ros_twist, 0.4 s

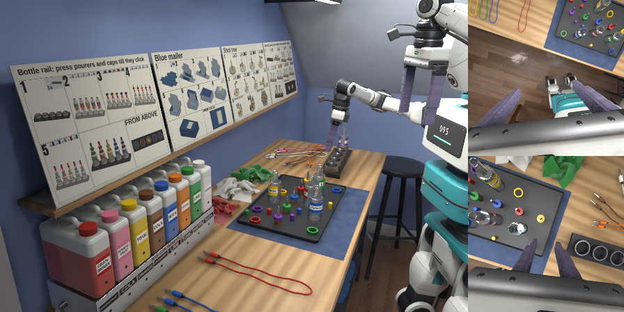R 408 -365 1069, 16 -5 -99, -27 -96 1, 44. L 331 172 1338, 0 0 -100, 0 -100 0, 128. Base. Camera 782 1085 1548, 2 -94 -34, -100 -2 0

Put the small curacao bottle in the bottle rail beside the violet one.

right_twist: {linear: {x: 0.091, y: 0.226, z: -0.002}, angular: {x: -0.01, y: -0.01, z: 0.61}}
right_gripper: {position: 0.044}
left_twist: {linear: {x: 0.000, y: 0.000, z: 0.000}, angular: {x: 0.00, y: 0.00, z: 0.00}}
left_gripper: {position: 0.128}
cmd_vel: {linear: {x: 0.000, y: 0.000}, angular: {z: 0.000}}
